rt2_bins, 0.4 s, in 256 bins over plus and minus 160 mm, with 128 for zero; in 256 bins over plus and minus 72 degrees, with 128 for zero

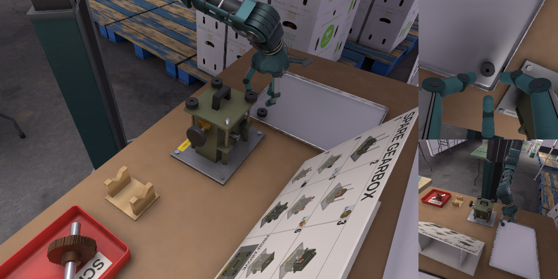R 411 -261 79, -1 0 -100, -81 -58 1, 41, tips 0 -29 152, 25 14 152, -25 14 152. Base. Camera 120 -893 571, 14 69 -70, 98 -19 1

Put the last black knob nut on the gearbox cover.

0 128 129 111 128 128 129 184 128 128 128 128 128 128 128 128 128 128 128 128
